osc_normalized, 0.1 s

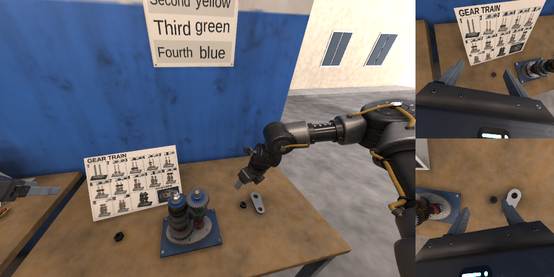R 537 -266 965, 30 12 -95, 34 -94 -1, 70. L 514 410 1116, 59 -27 -77, -41 -91 0, 88. Base. Head -11 30. Camera 139 -17 1448, 85 -17 -50, -20 -98 0

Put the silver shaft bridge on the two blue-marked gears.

[0.007, -0.080, -0.064, -0.016, 0.060, -0.094, -0.28, 0.000, 0.000, 0.000, 0.000, 0.000, 0.000, -0.61, 0.000, 0.000, 0.000, 0.000, 0.000]
